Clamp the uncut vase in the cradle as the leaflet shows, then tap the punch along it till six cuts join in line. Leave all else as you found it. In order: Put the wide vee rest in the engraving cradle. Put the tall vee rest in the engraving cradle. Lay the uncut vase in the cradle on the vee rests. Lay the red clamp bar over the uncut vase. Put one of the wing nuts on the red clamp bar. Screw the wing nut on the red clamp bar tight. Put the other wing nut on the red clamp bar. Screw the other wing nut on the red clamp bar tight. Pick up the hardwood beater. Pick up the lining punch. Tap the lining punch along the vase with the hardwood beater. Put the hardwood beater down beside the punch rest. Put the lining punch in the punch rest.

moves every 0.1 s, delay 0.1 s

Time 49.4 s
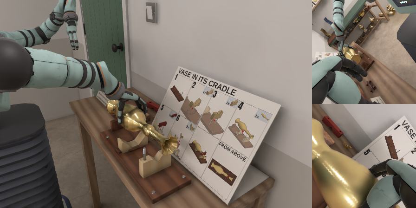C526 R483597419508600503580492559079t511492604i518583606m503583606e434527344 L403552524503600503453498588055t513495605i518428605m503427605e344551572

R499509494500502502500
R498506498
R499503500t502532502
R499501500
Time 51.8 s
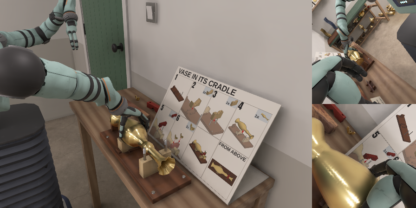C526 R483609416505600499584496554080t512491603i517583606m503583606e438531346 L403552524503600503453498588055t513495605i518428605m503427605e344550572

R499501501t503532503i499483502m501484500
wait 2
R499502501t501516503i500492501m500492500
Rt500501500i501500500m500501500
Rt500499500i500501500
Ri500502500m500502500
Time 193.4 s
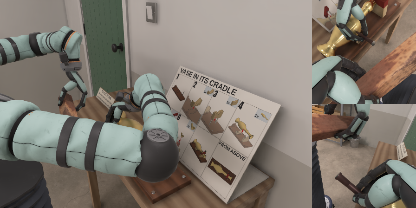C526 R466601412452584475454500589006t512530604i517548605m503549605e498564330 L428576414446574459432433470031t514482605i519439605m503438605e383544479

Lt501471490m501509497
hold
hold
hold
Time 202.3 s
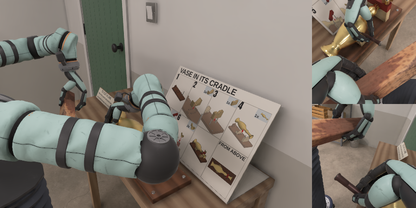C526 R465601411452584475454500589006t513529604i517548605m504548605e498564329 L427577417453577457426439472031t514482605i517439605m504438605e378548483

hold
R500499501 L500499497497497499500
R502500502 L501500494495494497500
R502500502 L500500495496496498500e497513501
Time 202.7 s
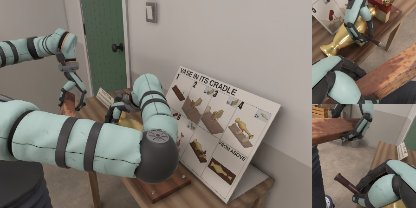C526 R465601411452584475454500589006t513529604i517548605m504548605e498564329 L427577416455576453427438471031t513483605i518439605m504438605e377549483

R501500501 L499499498498499499500
hold
hold
hold
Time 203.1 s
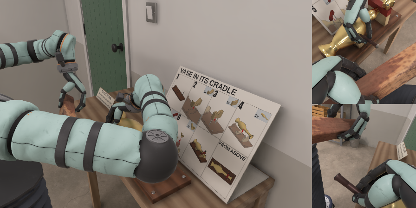C526 R466601412452584475454500589006t513529604i517548605m504548605e498564330 L427578415457575450426439471031t513483605i518439605m504438605e377552483

hold
hold
R498498499
R497497498499500500500
R497496499499498503500
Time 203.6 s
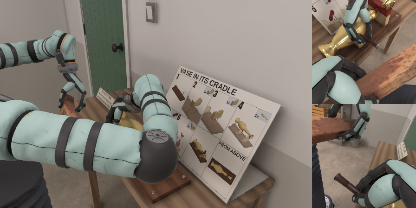C526 R466601411452584475454500589006t513529604i517548605m504548605e498564329 L427578415457575450426439471031t513483605i518439605m504438605e377552483

R498495499499497505500t501513496m499495498
R499496500
hold
L498498500
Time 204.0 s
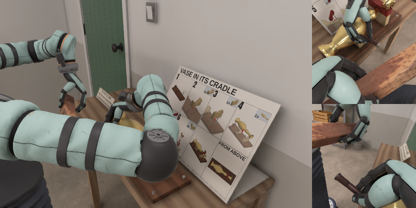C526 R465600411449581472451499587006t513529604i517548605m503548605e498564331 L427578415457575450426439471031t513483605i518439605m504438605e377552483

hold
hold
R499499500 L500496500
R500500500 L500494500
R501500501
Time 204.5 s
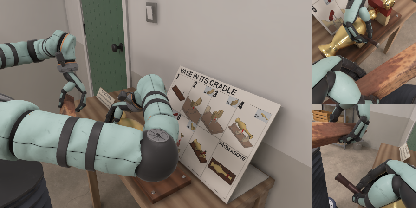C526 R465601411449581472451499587006t513529605i517548605m503548605e498564331 L427577415457575450426439471031t513483605i518439605m504438605e377552483

R501500501 L499497500
hold
hold
hold
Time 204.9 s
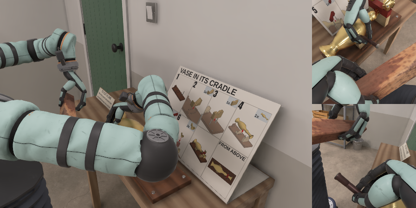C526 R466601412449581472451499587006t513529605i517548605m503548605e498565331 L427577415457575450426439471031t513483605i518439605m504438605e377551483

R499498500 Lt501470490m500509498
R498498500
R497498500
hold
R499499501
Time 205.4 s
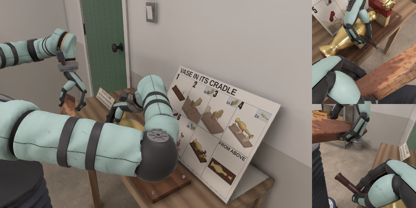C526 R466601412449581472451499587006t513529605i517548605m503548605e498565331 L427577415457575450426439471031t511482604i518439605m504437605e377551483

Lt504471490m500511497
hold
hold
R498498499t499513496m501496499
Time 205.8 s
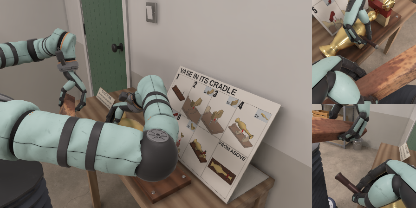C526 R466601412449581472451499587006t513529605i517548605m503548605e498565331 L427577415457575450426439471031t511482604i518439605m503437605e377551483

R497497499
R497497499
R497497499 Lt505471490
hold
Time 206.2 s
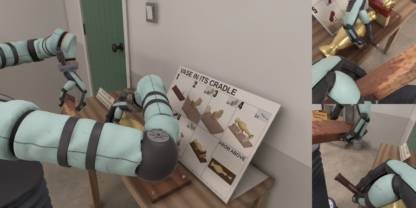C526 R465601412449581473451499587006t512530605i517548605m504549606e498565331 L427577415457575450426439471031t511482604i518439605m503437605e377551483

R498498499
hold
hold
R500497499
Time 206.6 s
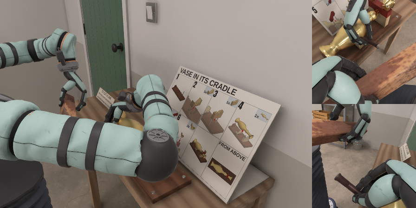C526 R465601411449581473451499587006t512530605i517548605m504549606e498565331 L427577415457575450426439471031t513482605i518439605m503438605e377551483

R501496498
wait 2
R499498500
hold
Rt501513496i500493498m500494497 L499497500500500501500
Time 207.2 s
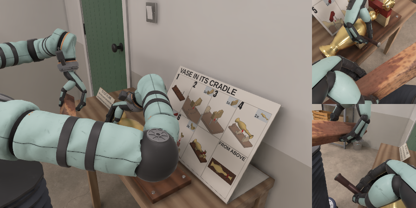C526 R466600411449581472451499587006t512530605i517548605m504549606e498564330 L427577415457575450426439471031t513482605i518439605m503438605e377551483

R499499500 L503493496499498506500
R500499500 L507489493499496510500
R501499500 L505490495499497507500
R501499501
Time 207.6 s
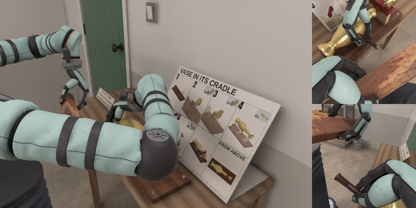C526 R466600411449581472451499587006t513530605i518548606m503548605e498564330 L430574413452570448434432469031t513482605i518439605m503438605e381547481

R500499501
hold
hold
hold
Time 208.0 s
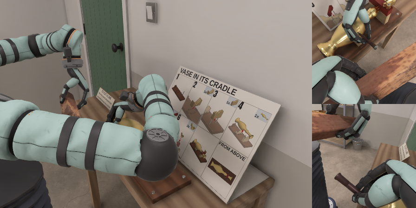C526 R467600411449581472451499587006t513530605i518548606m503548605e498564331 L430573413451570447434431470031t513482605i518439605m503438605e381546480

hold
hold
R498498500 L496502503500502497500
R497497499 L494506505500504495500
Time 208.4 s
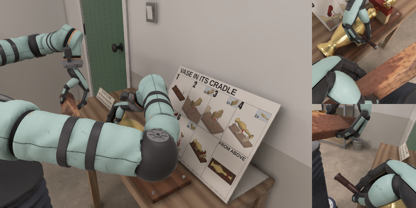C526 R467600411449581473451499587006t513530605i518548606m503548605e498564331 L430574413452570447434432470031t513482605i518439605m503438605e381546480

R496497499 L495504504500503496500
R496497499
R496498500
R496500501
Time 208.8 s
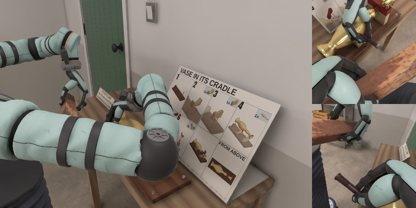C526 R466600411449581472451499587006t513530605i518548606m503548605e498564330 L428576415453572449430435472031t513482605i518439605m503438605e379549482

R497500501
hold
hold
R499499500 L498498501
R500499501 L497499502
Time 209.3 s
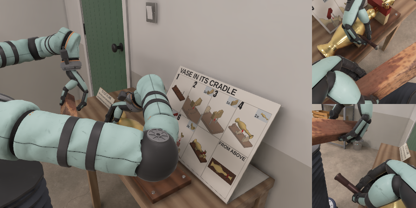C526 R465601412449581472451499587006t513530605i518548606m503548605e498565331 L428576415453572449430435472031t513482605i518439605m503438605e379549482

R501500501
R501500501
hold
hold
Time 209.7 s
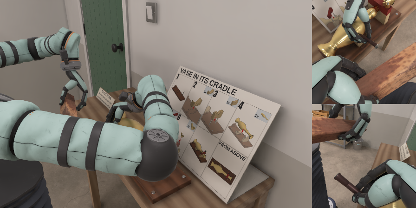C526 R466601412449581472451499587006t513530605i518548606m503548605e498565331 L428576416453572449430435472031t513482605i518439605m503438605e378549482

hold
R499499500
hold
R499499500
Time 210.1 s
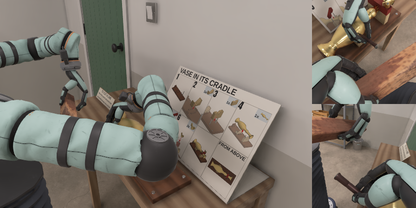C526 R466601412449581472451499587006t513530605i518548606m503548605e498565331 L428576415453572449430435472031t513482605i518439605m503438605e378549482

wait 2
R498498500
R497498499
L498498500
hold
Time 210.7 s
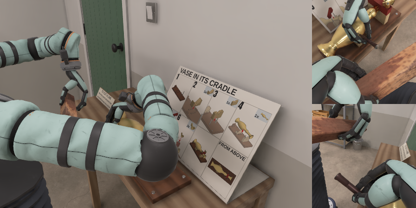C526 R466601412449581472451499587006t513530605i518548606m503548605e498565331 L428576416453572449430435472031t513482605i518439605m503438605e378549482

R500498500
R500499501
hold
hold
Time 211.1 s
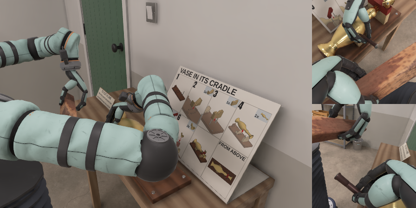C526 R466601412449581472451499587006t513530605i518548606m503548605e498565331 L428576415453572449430435472031t513482605i518439605m503438605e378549482

R500499500
hold
L504503503503498498500
L531528517515488488500e507514495
L548544526523481480500e512523491
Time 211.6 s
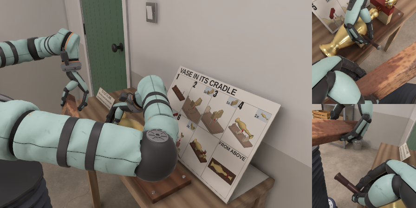C526 R466601412449581473451499587006t513530605i518548606m503548605e498565331 L431579417458577451428439466031t513482605i518439605m503438605e378550482

L506506505504496496500e500505500
R499498500t499513495m500496498 L457460480482515515500e488484509
R497497499500500500500 L460461481483515514500t508470490m500511496
R495497498 L484483493493506505500
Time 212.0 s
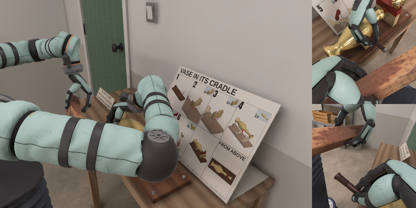C526 R466601412449581472451499587006t513530605i518548606m503548605e498565331 L429577416456575451429437468032t512483604i518440605m503438605e379551482

R496497500
R497498501
R497498500
Lt502470489m501509497
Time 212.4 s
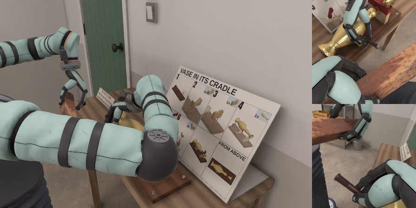C526 R465601412448581472451499587006t512530604i518548606m503549605e498565331 L428576416453572449429435472031t515483605i518440605m503439605e378550482

hold
hold
R500499500 L500499500
R502500501 Lt501471490
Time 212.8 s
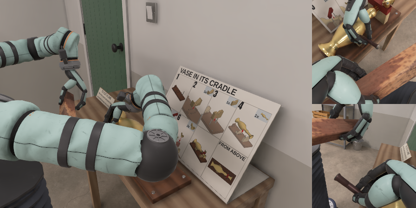C526 R464601412448581472451499587006t512530604i518548606m503549605e498565331 L427576416453572450429435472031t514482604i518439605m504438605e378549482

R502500501 L500498500
R501500501
hold
hold
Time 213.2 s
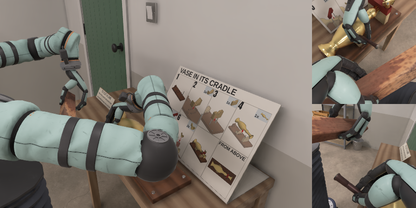C526 R465602412448581472451499587006t513530604i518548606m503549605e498565332 L428576416453572450429435472031t513482604i518439605m504438605e378550482

hold
hold
hold
R498498499
R497497498
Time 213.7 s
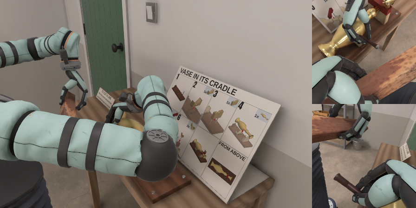C526 R465602412448581472451499587006t513530604i518548606m503549605e498566332 L428576416453572450429435472031t513482604i518439605m504438605e378550482

R498496498
R498496499
hold
L498498500
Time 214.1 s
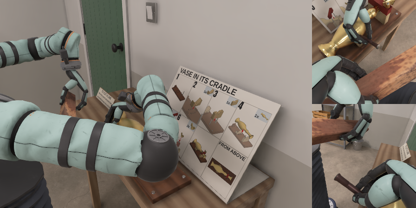C526 R465601412448581472451499587006t512530604i518548606m503549605e498565331 L428576416453572449429435472031t513482604i518439605m504438605e378550482

hold
hold
R500499500 L497500497499497498500
R501499501 L496501495498495496500
R501499501
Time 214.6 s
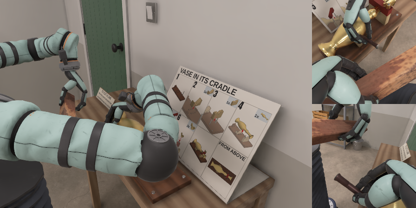C526 R465601412448581472451499587006t512530604i518548606m503549605e498565331 L427576415456573447429436471031t513482604i518439605m504438605e378550483

R500499501 L498498500500499499500
L499498500
R500499500
hold
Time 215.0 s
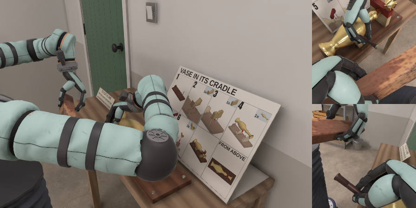C526 R466601412448581472451499587006t513530604i518548606m503549605e498565332 L427577414458573446428437470031t513482604i518439605m504438605e377551483

Rt500512496i499492497m501495498
L505503503502498498500
L532526517515487488500
L550541526523479481500e514518490
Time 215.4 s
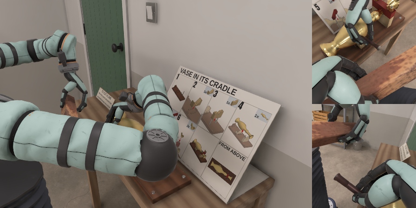C526 R466601412448581472451499587006t513530605i517548606m504549605e498565332 L430579416463577448428441464031t513482604i518439605m504438605e377551483

L508505504504496496500t504471490e502506498
L457464479482516514500e487489509
R496496499 L458464480483515513500t510470490m499511497
R493495497 L483484493493506505500
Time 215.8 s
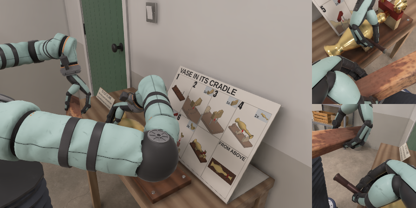C526 R466601412448581472451499587006t513530605i517548606m504549605e498565332 L429578415462576447428440466032t512483604i518440605m504438605e377552483

R495496497
R497497498 L499498499
Lt502470489
hold
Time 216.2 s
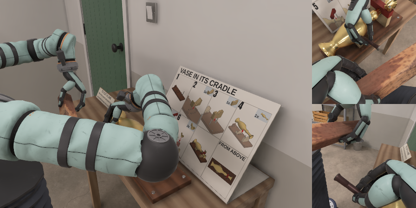C526 R464600411448581472451499587006t513530605i517548606m504549605e498565331 L427577414459573446428437470031t516483605i518439605m503439605e376551483

hold
Lt500470490
L499498501
L498498504
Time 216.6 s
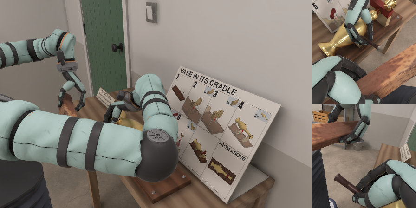C526 R464600411448581472451499587006t513530605i517548606m504549605e498565331 L427577414458573446428437470031t515482605i518439605m503439605e376551483

L497497509501500499500
L496497518503500498500
L495498527505499497500
L493498535506499496500
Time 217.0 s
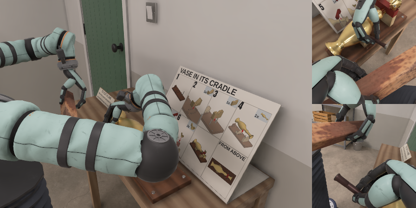C526 R464600411448581472451499587006t513530605i517548606m504549605e498565331 L426576420460576448427440467031t514483605i518439605m503438605e373550485

L491498541507500496500e472502511
R498496499 L490498545508499495500e469504511
R497493499 L489498547508499495500e468503510
R496489501499501499500 L489498548508499496500e468503508
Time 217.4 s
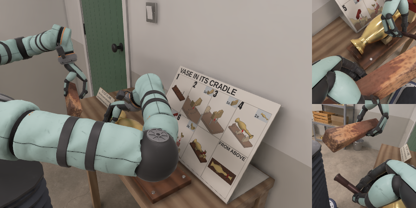C526 R464599411448581472451499587006t513530605i517548606m504549605e498564330 L423577439467584456424449460031t514483605i518439605m503438605e361551490

R496485504499503498500 L489498550508499495500
R495482510500507497500 L489498548508499495500
R495480518500511495500 L488498546509499496500
R496480527499515493500 L489497546509499496500
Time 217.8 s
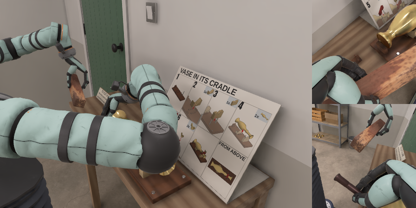C526 R463593414450583476458501591006t513530605i517548606m504549605e499561332 L418577460474590466421459454031t514483605i518439605m503438605e346552493

R496485534498519492500 L490497546508499495500e477508500
R496492539498522490500 L490497547508499495500e479510499
R496498541499524489500 L490498546508499495500
R497504543499524488500 L490498545509499495500
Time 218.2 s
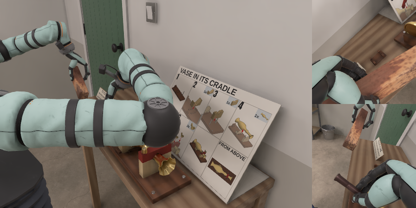C526 R462588429456589487488509599006t512530605i517548606m504549605e499554341 L414577481481595477419471448031t514483605i518439605m503438605e335554493

R497509544499524488500 L490498545509499495500t501470490
R496511544499525488500 L491498546508499495500
R496511544499525488500 L492498547508499495500
R496511544499525488500 L492499544508499495500
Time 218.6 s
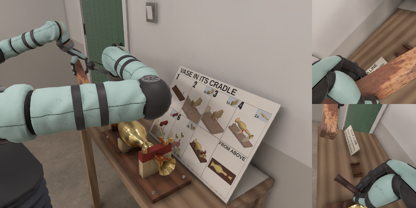C526 R462592448469595498526511596006t512530605i517548606m504549605e497549359 L410578502488599488418484445031t513483605i518439605m503438605e327557492

R495512542499524488500 L492500541508499495500e496513498
R495516540499523488500 L492499536507499496500
R496520538499522488500 L494498529506499497500
R497524535499521489500 L497497519505499498500
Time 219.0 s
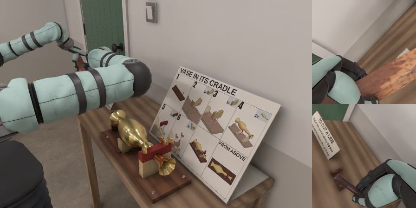C526 R460598466485599503559507581006t512530605i517548606m504549605e486546381 L406579520494600498418494442031t512483605i518439605m503438605e325561491

R497528532500519490500 L498498510503500498500
R497530527500515492500 L499498504
R498528521500512494500
R498524514500509495500
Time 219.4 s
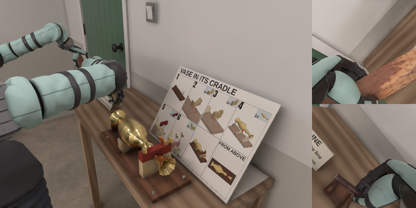C526 R458610479498600502578500563006t512530605i517548606m504549605e469551398 L405579525496600502419498442031t512483605i518439605m503438605e324562491

R498519507500506496500
R499512502
R500506499501501499500
R500502498
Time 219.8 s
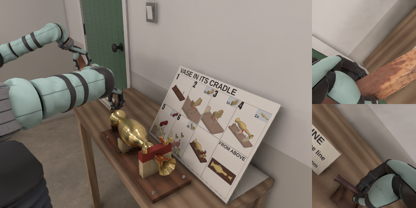C526 R457618483503600502583497556006t512530605i517548606m504549605e459557404 L405579525497600502419498442031t512483605i518439605m503438605e324562491

hold
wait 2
Rt502512496
R501498497 L501497497
hold
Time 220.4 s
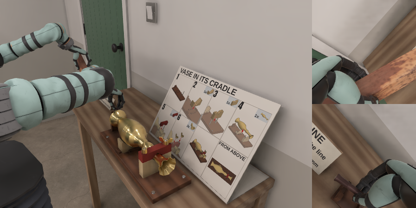C526 R457619483503600502583496556006t512530605i517548606m504549605e459558404 L405579525497600502419498442031t512483605i518439605m503438605e324562491

R501498497 L501497497
hold
hold
R500499497503501501500
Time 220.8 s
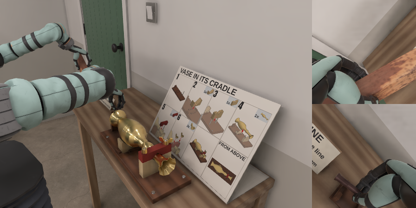C526 R458619482503600502583496556006t513530605i517548606m504549605e459558403 L406579525497600502419498442031t512483605i518439605m503438605e324562491

R501502496505502503500 Lt504470490m501510497
R502505495507503505500
R503507495508503506500
R502508496506502504500
